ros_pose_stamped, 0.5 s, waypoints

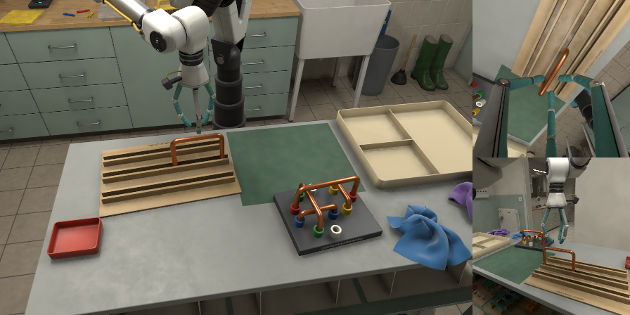R 179 -529 171, 1 -1 -100, -66 76 -1, 36, tips 0 -24 200, 21 12 200, -21 12 200. Base. Camera 646 -1203 814, -33 65 -69, 89 46 1
pose: {position: {x: 0.1789, y: -0.5293, z: 0.1710}, orientation: {x: -0.350, y: 0.937, z: -0.004, w: 0.003}}
gripper: {position: 0.0357}
thumb: {thumb_x: 0.0000, thumb_y: -0.0241, thumb_z: 0.1998}
index: {index_x: 0.0211, index_y: 0.0123, index_z: 0.1995}
middle: {middle_x: -0.0207, middle_y: 0.0124, middle_z: 0.1997}
base: {forward: 0.0000, left: 0.0000, turn_left: 0.000}

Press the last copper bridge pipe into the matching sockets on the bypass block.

pose: {position: {x: 0.1655, y: -0.5303, z: 0.1632}, orientation: {x: -0.350, y: 0.937, z: -0.001, w: 0.001}}
index: {index_x: 0.0211, index_y: 0.0125, index_z: 0.1995}
middle: {middle_x: -0.0208, middle_y: 0.0126, middle_z: 0.1996}
base: {forward: 0.0000, left: -0.0002, turn_left: -0.001}
